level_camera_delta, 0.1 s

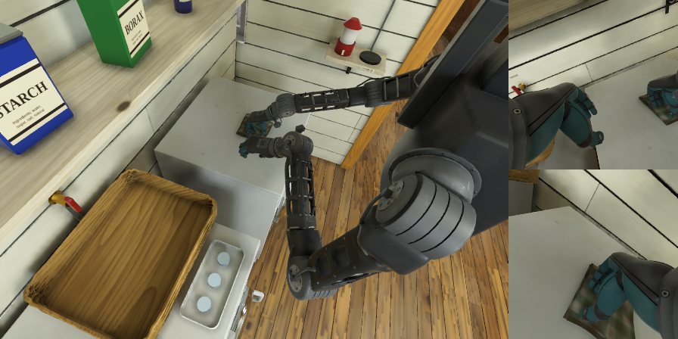R 78 841 818, -2 100 1, -94 -2 35, 37, tips 15 9 124, 21 63 125, 4 60 126, -13 50 122. L 69 711 597, -8 95 30, 94 17 -29, 36, tips 15 -21 124, 21 -72 125, 4 -72 125, -12 -73 122. Base. Camera 860, 8 80 59, 100 -9 0

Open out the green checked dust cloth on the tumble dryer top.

R505508498500500499489t501513499i500496499m500497500r500505500 L501501499500500500501t500500500i500500500m500500500r500499500 B500500500
